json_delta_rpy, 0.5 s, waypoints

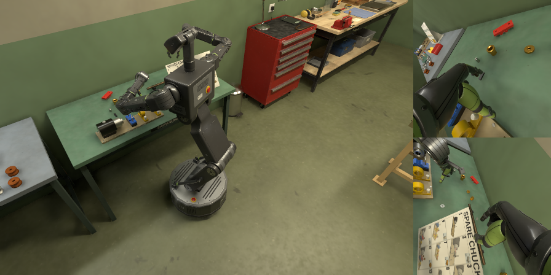R 405 -317 1154, 1 0 -100, 87 50 1, 23, tips 15 21 124, 15 73 125, 6 43 74, -10 40 66, -21 39 59. L 525 40 933, -1 0 -100, -81 -59 1, 96, tips 15 12 123, 23 -105 125, 6 -106 126, -10 -40 66, -21 -39 59. Base. Camera -696 976 1980, 37 -60 -71, -85 -53 0

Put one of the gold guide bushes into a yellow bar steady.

{"right": {"position": {"x": -3.7, "y": -1.5, "z": 1.0}, "rotation": {"roll": 0.0, "pitch": -0.2, "yaw": 0.0}, "thumb": {"thumb_x": -0.1, "thumb_y": 0.1, "thumb_z": 0.0}, "index": {"index_x": 0.0, "index_y": -0.1, "index_z": 0.0}, "middle": {"middle_x": 0.0, "middle_y": 0.1, "middle_z": 0.2}, "ring": {"ring_x": 0.0, "ring_y": -0.1, "ring_z": 0.0}, "little": {"little_x": 0.5, "little_y": 0.1, "little_z": -0.2}}, "left": {"position": {"x": -3.1, "y": -1.0, "z": 1.6}, "rotation": {"roll": 0.0, "pitch": -0.2, "yaw": 0.0}, "thumb": {"thumb_x": 0.0, "thumb_y": 0.1, "thumb_z": 0.0}, "index": {"index_x": -0.1, "index_y": -0.8, "index_z": -0.1}, "middle": {"middle_x": 0.1, "middle_y": -0.2, "middle_z": 0.0}, "ring": {"ring_x": 0.0, "ring_y": 0.0, "ring_z": 0.5}, "little": {"little_x": 0.8, "little_y": 0.0, "little_z": -0.8}}, "base": {"forward": -0.4, "left": 0.0, "turn_left": -0.1}}
